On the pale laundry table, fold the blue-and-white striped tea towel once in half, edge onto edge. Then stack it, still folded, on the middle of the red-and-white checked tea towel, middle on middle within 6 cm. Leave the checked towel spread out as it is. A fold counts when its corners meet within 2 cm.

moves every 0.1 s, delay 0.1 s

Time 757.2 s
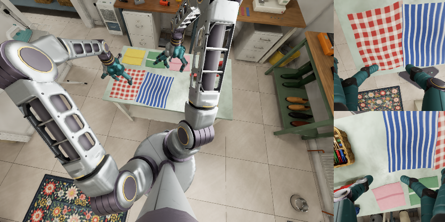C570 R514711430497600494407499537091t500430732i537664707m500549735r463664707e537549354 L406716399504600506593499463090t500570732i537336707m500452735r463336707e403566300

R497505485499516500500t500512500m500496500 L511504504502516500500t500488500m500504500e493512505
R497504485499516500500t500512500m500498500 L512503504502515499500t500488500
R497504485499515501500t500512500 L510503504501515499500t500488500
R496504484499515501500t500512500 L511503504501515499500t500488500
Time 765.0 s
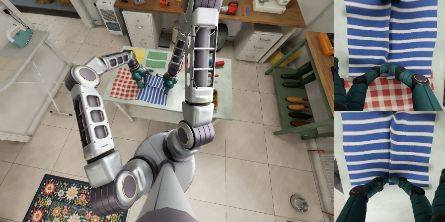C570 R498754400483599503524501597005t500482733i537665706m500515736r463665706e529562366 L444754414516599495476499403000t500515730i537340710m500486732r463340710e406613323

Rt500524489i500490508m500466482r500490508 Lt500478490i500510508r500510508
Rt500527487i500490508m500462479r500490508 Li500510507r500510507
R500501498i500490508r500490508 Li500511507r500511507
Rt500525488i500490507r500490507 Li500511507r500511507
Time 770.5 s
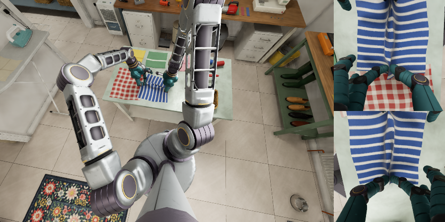C570 R499747401485598508525496597000t500485731i537625732m500514735r463625732e528555360 L445746416517598500475504403000t500515731i537376732m500486733r463376732e403608320

R502478506504500499500 L502478505504500499500
R502465509506500499500i500499500r500499500 L502465509506500499500t500489496m500515494
R504458511506500498500 L503458511506500498500t500490496m500514494
R504456514509500497500 L503455513509500497500
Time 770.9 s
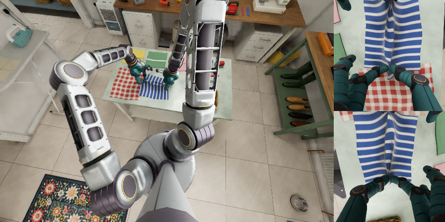C570 R500737404485598514525490596000t500485731i537624732m500514735r463624732e528549355 L446737419519598505475510404000t500514731i537376733m500486733r463376733e402602318

R503456515511500496500 L503456514511500497500t500489495m500516493
R503458514511500496500 L503457514511500497500t500487494m500519492
R503458514511500496500 L504458514511500497500t500486494m500520491
R503464512509500496500 L504463512509500497500m500521491e489489488
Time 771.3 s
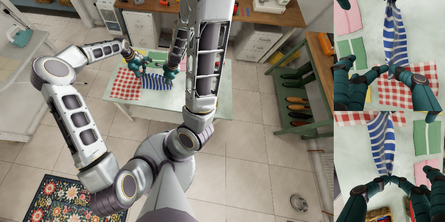C570 R502719412489595528524475594000t500485731i537624732m500514735r463624732e525537340 L447719426522596520476525406000t500514731i537376733m500486733r463376733e398590312

R503469511508501497500 L503469509508500497500t500488495i500501500m500518493r500501500e489493490
R502477508506501497500 L501477507506500498500t500486494m500521491
R501483505504500498500 L501483504504500498500t500483492m500525488
R499493497502500498500 L500492497502500499500t500487494i500502501m500519492r500502501
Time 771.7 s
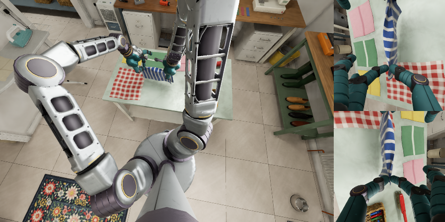C570 R503708416491592538524465591000t500485731i537624732m500514735r463624732e522530329 L449708431525592529476535409000t500514731i537377733m500486733r463377733e395584307

R497501488 L496501488t500489495m500516493
R493508476 L494508476t500490496i500501500m500514494r500501500
R492512467 L491512467t500489495i500499499m500516493r500499499
R492516465500500500500 L491515464t500490496i500498499m500514494r500498499
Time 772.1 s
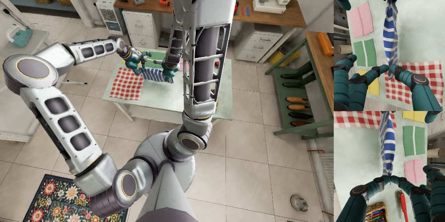C570 R502709410493592539524464590000t500485731i537624732m500514735r463624732e519529327 L447710424525592530477536410000t500514731i537379733m500486733r463379733e393581303

R492519467498500500500 L491520466t500488495m500518493
R493523470495499501500 L492524470t500485493i500498500m500521490r500498500
R493525473493499502500 L492526472i500500501m500521491r500500501
R494526474493500503500 L493527473t500488495i500502501m500517493r500502501
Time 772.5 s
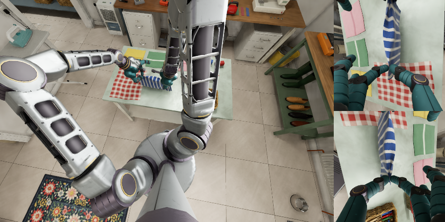C570 R499719398493593536523467591000t500485731i537624732m500514735r463624732e517532331 L444719412525592531477537410000t500514731i537376732m500486733r463376732e388577298

R494526473493500503500 L494526473t500489495i500502500m500516493r500502500
R494526473493500503500 L493527472t500490496m500514494
R493525473493499503500 L493526472i500499499r500498499
R493525473492499503500 L492527472
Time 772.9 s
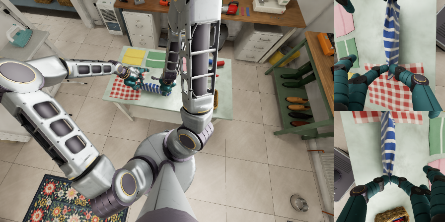C570 R496731387491596528525475594000t500485731i537624732m500514734r463624732e517538340 L441731401525592531477537410000t500514731i537378733m500486733r463378733e386577297

R493525473492500503500 L492526471i500498500
R493525472492500503500 L493526470
R493524472493499503500 L493524471t500489495m500516493
R494520474494499503500 L493521473
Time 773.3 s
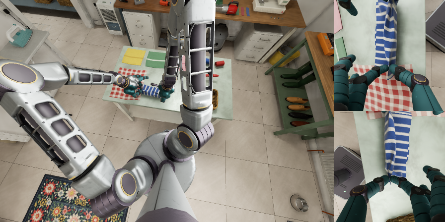C570 R493743376488598518525485596000t500485731i537624732m500514734r463624732e518546351 L438743390525592531477537410000t500514731i537375732m500486733r463376732e385578296

R495517477494500503500 L494517477i500501500
R496513483495500502500 L496514481t500490496m500514494
R497510487496500502500 L497510485t500489495m500516493
R498504492 L498505491t500490496m500514494
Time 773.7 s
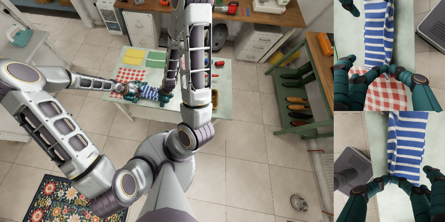C570 R491750367486598511525493597000t500485731i537624732m500514734r463624732e519554359 L436750381526592531477537410000t500514731i537377733m500486733r463376732e385578297

R500500496
Lt500489495i500499500m500516493
R500499499499500500500 Lt500490496m500514494
hold
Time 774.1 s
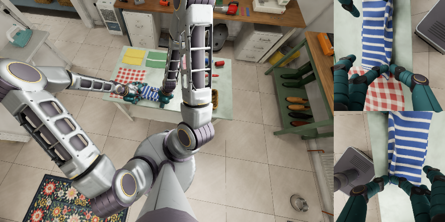C570 R490751366485598510525494597000t500485731i537624732m500514734r463624732e520555360 L435751380525592530477536410000t500514731i537376732m500486733r463376732e386578297

hold
hold
hold
hold
R500498499
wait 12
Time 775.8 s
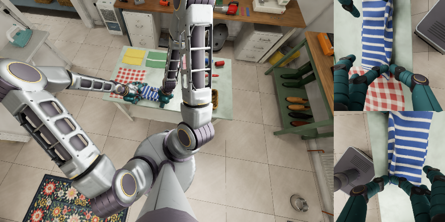C570 R490751366485598509525495597000t500485731i537624732m500514734r463624732e520555360 L435751380525592530477536410000t500514731i537376732m500486733r463376732e386579297

hold
hold
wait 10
R501489505502500500500 L501489505501500500500
R502479513505500499500 L502479514
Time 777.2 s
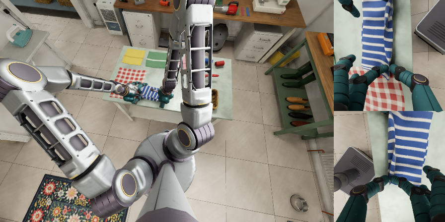C570 R490751366485598509525495597000t500485731i537624732m500514734r463624732e520555360 L435751380525592530477536410000t500514731i537376732m500486733r463376732e386579297

R503467522508500498500 L503466523501500500500t500489495m500516493e486501490
R504461527509500497500 L505460528t500490496m500514494e486502490
R504457531510500497500 L504457531502500499500t500489495m500516493e491500492
R504457531510500496500 L506457532t500486494m500520491e494500494
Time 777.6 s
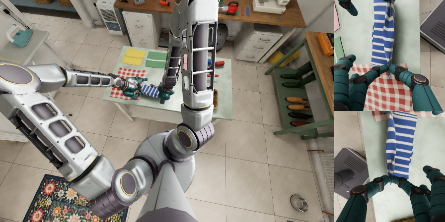C570 R492740375486597518525486596000t500485731i537624732m500514734r463624732e520545350 L437740389525592531477537410000t500514731i537376733m500486733r463376732e383577294

R504458531510500496500e485474461 L504458532t500484493m500523490
R503459530510501496500e488478465 L503458531502500499500t500485493i500501500m500521490r500501500
R499461533511501496500e483483469 L499461532t500483492m500525488
R492464535511500496500e472488473 L493464534503500500500t500480491m500529486r500499500
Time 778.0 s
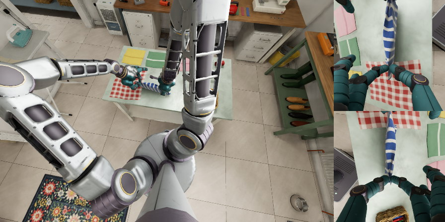C570 R494722388489595530524473593000t500485731i537624732m500514734r463624732e520533334 L439722403526591532477538410000t500514731i537376733m500486733r463376732e382575292

R481474538510499496500e461497483 L481474535504499499500t500481491m500528486r500499500
R470484539508498496500e455505493 L470483534506497499500
R463492538507498497500e452512501 L462493531506496498500t500478490m500532484
R460495536507497498500e453514504 L460497530506497499500t500477489i500499500m500534483
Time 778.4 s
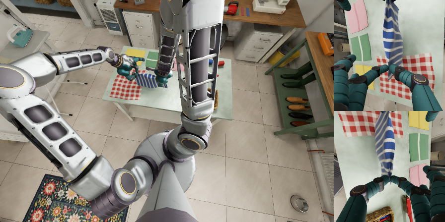C570 R487712404492591541522461590000t500485731i537624732m500514734r463624732e510530326 L432711417526590535478541411000t500514731i537377733m500486733r463376732e380579293

R460497534506497498500e457516507 L459498529506497499500t500480490i500500499m500530485r500501500
R460497534506497499500e460518507 L460497529506497499500t500477489m500534483
R460496534507497499500e463519507 L458498528506496500500
R460497534507497499500e465520507 L459498528506496500500i500499500r500499500
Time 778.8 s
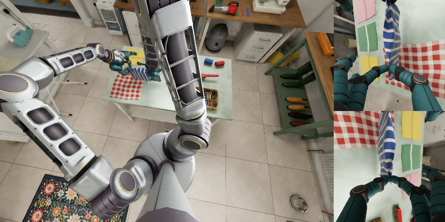C570 R471711419493588547517455588000t500485731i537624732m500514734r463624732e493536327 L416710430526587541482547413000t500514731i537377732m500486733r463377732e374589293

R460497534506497500500e465521507 L459499528506496500500
R460498534506496500500e466523508 L459499528506496500500
R458501530507496500500e466525508 L458503525506496500500
R457508523506497500500e466528507 L458508518505496500500
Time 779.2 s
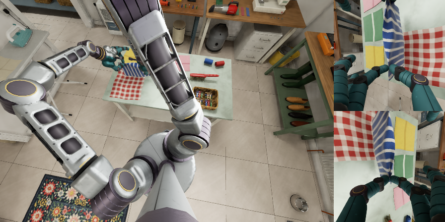C570 R455711434492585552513449585000t500485731i537624732m500514734r463624732e478544327 L399710443525584547486552416000t500514731i537376732m500486733r463376732e371600295

R463518502505498500500e471526507 L464519499504497500500
R473528481e478522507 L472529479
R483533465 L483534465
R490534459 L490533459
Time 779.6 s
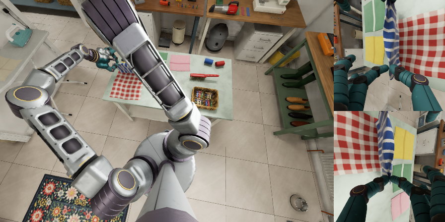C570 R440718436491583556510445583000t500485731i537624732m500514734r463624732e465553327 L384718444525582551489555417000t500514731i537376732m500486733r463376732e366609293

R494534457 L495533458t500480490m500531485r500501500
R495534458 L495533458t500482491i500501501m500527487
R496535459 L495534458t500486494i500503501m500521491r500503501
R496534459 L496534459t500489495m500516493
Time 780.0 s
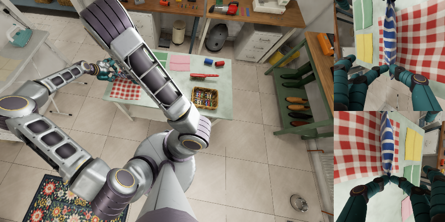C570 R436733421491581558511443582000t500485731i537624732m500514734r463624732e460559330 L380733428523581553490557418000t500514731i537376732m500486733r463377732e357608283

R496530462 L496529463t500489496
R497525468 L497524468t500488495i500499500m500518492r500499500
R498519475 L498519475t500489495m500517493
R499515481 L500515482m500516493
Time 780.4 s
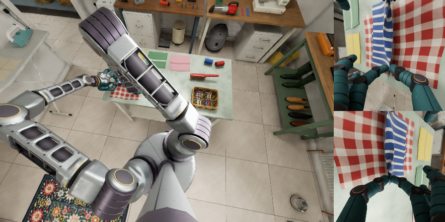C570 R434746406491581558511443581000t500485731i537624732m500514734r463624732e454566331 L378746413523581553489557418000t500514731i537379733m500486733r463378733e352609275

R500508489 L500508490t500490496i500499500m500515494
Li500499499r500499500
Lt500489495i500499499m500517493r500499499
Lt500490496m500515494
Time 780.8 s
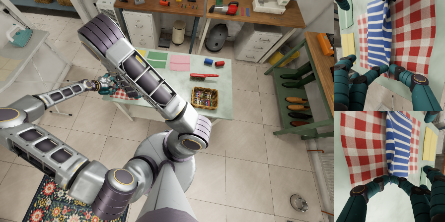C570 R434750400491581557511443582000t500485731i537624732m500514734r463624732e451570331 L378750408524581553490556418000t500514731i537377733m500486733r463377733e350611273

L501498499
hold
R502498500 L501498499
R503499500 L502498500
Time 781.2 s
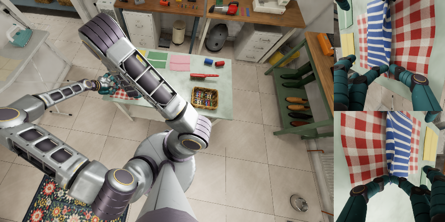C570 R434750401491582557511444582000t500485731i537624732m500514734r463624732e452569331 L377750408524582552489556418000t500514731i537377732m500486733r463376732e350611273

R503499500
hold
R501498500
L501498499
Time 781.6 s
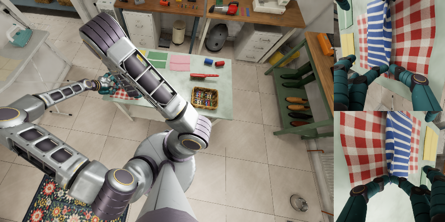C570 R434750401491582557511444582000t500485731i537624732m500514734r463624732e452569332 L378750408524582552489556418000t500514731i537377732m500486733r463376732e350611273

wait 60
R501499496 L501499496
R501499493 L500499493
R501499491 L499499491
R500499491 L499498491
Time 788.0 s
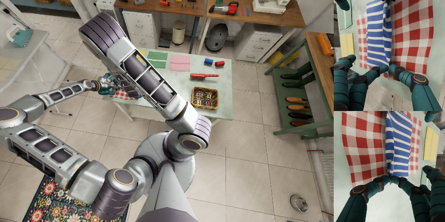C570 R434750399491582557511444582000t500485731i537624732m500514734r463624732e452569331 L378750406524582552489556418000t500514731i537377732m500486733r463376732e350610272

R500499492 L500499492
R501499494 L500499494
hold
hold
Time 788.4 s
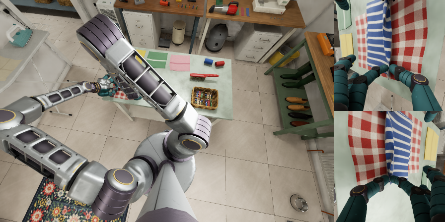C570 R434750397491582557511444582000t500485731i537624732m500514734r463624732e451569330 L377751404524582552489556418000t500514731i537377732m500486733r463376732e349609271

hold
hold
L501498499
hold
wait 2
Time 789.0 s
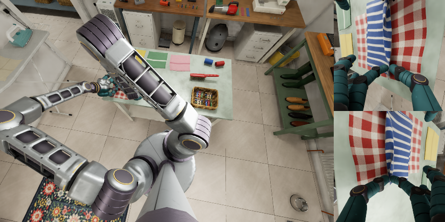C570 R434750396491582557511444582000t500485731i537624732m500514734r463624732e451569330 L377751403524582552489556418000t500514731i537377732m500486734r463376732e349609270

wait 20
Rt500523489i500502500m500464481r500502500 Lt500491496i500498499m500514494r500498500
Rt500509494i500514493m500481489r500514493 L501497500t500501498i500485493m500504497r500486493
R501497499t500489499i500527485m500506498r500527485 L501496500t500516500i500473485m500488500r500473485
R501496499t500478500i500529482m500521500r500529482 L501495500t500523501i500470482m500480501r500471482
R501495499t500476502i500521485m500525502r500521485 L501495499t500521501i500475482m500479502r500479485
R501495499t500484501i500515488m500518502r500515488 L501495498t500512501i500485488m500488501r500485488
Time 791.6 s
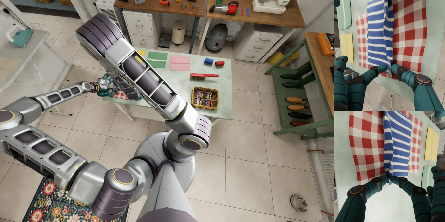C570 R434750396491582557511444582014t500477730i537649719m500519732r463649719e451569330 L377750403524582552489556418021t500526731i537351719m500476733r463351719e349609270

R501493498t500494501m500506501 L501494497
R501491496t500499500 L501491496m500499500
R501485493m500499500 L500485493
R502478489499500500500 L498478489499500500500t500501500
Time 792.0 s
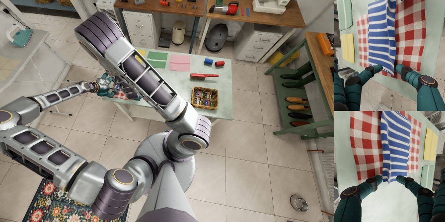C570 R434748395491582557510444582046t500462732i537664707m500536735r463664707e452567328 L377748402524582552489556418044t500537732i537337707m500465734r463337707e349607269

R504468485 L495468485
R505460481 L493459483e494482475
R507454478 L490453481
R509452478 L488451480
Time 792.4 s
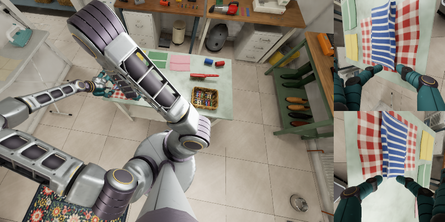C570 R435736389490582556510445583045t500462732i537664707m500536735r463664707e457555320 L374736397523582552489556418045t500538732i537336707m500465734r463336707e348597261

R511454479 L487453483
R511459482 L488458486
R509469487 L491468489
R506479491 L494478493
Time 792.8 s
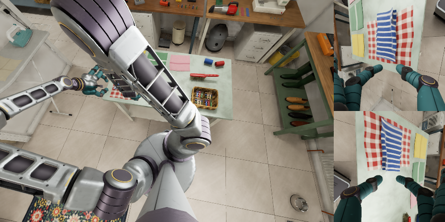C569 R438717381489582556510445583045t500462732i537664707m500536735r463664707e468539306 L368718390523582552489555417045t500538732i537336707m500465734r463336707e348587250

R503490496 L498489497
hold
R502499501
hold
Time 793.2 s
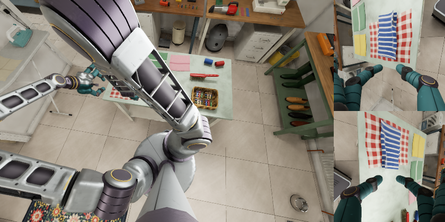C569 R439712379490583555510445583045t500462732i537664707m500536735r463664707e471535299 L367712388523582552489555417045t500538732i537336707m500465734r463336707e348585246

L502497499
hold
hold
R502499499 L502498500
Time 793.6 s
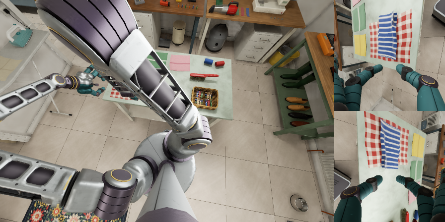C570 R439712379490582556510445583045t500462732i537664707m500536735r463664707e470535298 L367712388524582552489555417045t500538732i537336707m500465734r463336707e347585245

hold
hold
hold
hold
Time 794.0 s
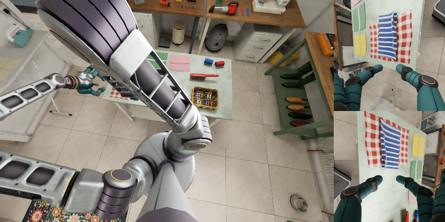C570 R440712379490582556510445583045t500462732i537664707m500536735r463664707e470536297 L367712388524582552489555417045t500538732i537336707m500465734r463336707e348585245

hold
hold
hold
hold
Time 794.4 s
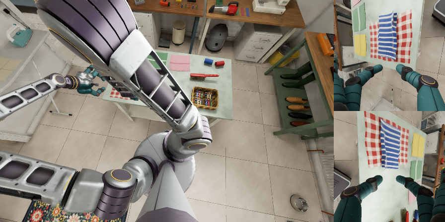C570 R439712379490582556510445583045t500462732i537664707m500536735r463664707e470536297 L367712388524582552489555417045t500538732i537336707m500465734r463336707e348585246

done
